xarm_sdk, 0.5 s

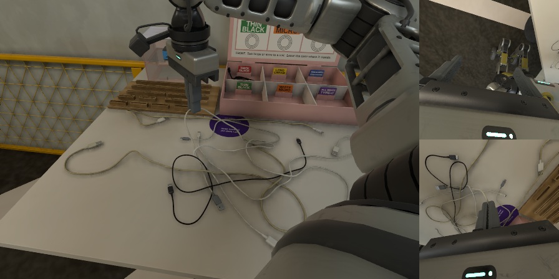R 406 -263 131, 0 0 -100, 99 -12 0, 1. L 234 330 412, 0 0 -100, 0 -100 0, 110. Base. Head -40 42. Camera 104 -53 363, 57 -48 -67, -64 -77 0
right.set_servo_cartesian([406.4, -262.7, 131.2, 179.9, 0.2, 83.1])
right.set_gripper_position(10)
left.set_servo_cartesian([233.6, 329.9, 412.1, 179.9, -0.1, 0.1])
left.set_gripper_position(850)
base.move(0.0, 0.0, 0.0)
head.move(-39.9, 42.0)

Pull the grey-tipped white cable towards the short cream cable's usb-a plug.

right.set_servo_cartesian([383.7, -264.7, 219.7, 179.7, 0.2, 98.2])
right.set_gripper_position(1)
left.set_servo_cartesian([233.5, 329.8, 412.1, 179.9, -0.1, 0.1])
